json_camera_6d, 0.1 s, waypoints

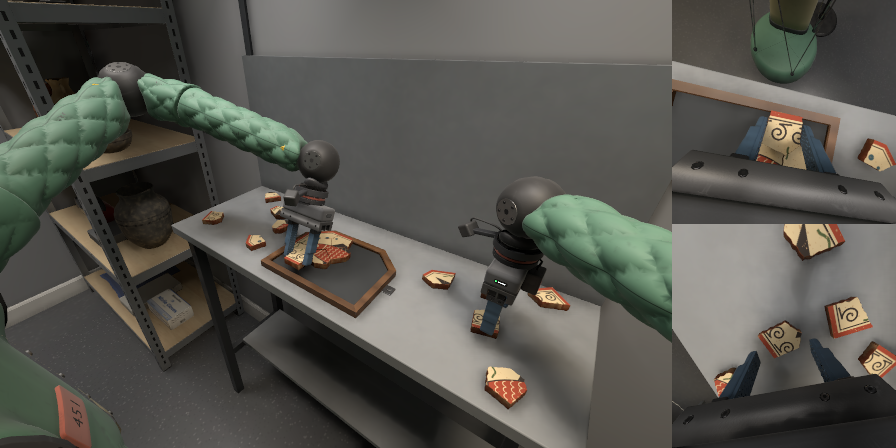R 281 156 560, 2 86 51, 65 -40 65, 70. L -84 69 706, -23 96 19, -80 -29 53, 47. Base. Camera 1286, -2 -86 -51
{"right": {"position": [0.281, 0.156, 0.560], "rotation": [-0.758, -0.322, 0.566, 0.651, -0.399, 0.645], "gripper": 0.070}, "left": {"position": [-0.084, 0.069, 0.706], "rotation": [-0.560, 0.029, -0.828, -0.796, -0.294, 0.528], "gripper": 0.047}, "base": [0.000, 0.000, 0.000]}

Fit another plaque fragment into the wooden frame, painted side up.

{"right": {"position": [0.281, 0.157, 0.561], "rotation": [-0.758, -0.322, 0.566, 0.651, -0.399, 0.646], "gripper": 0.070}, "left": {"position": [-0.084, 0.071, 0.707], "rotation": [-0.562, 0.028, -0.827, -0.795, -0.295, 0.530], "gripper": 0.037}, "base": [0.000, 0.000, 0.000]}
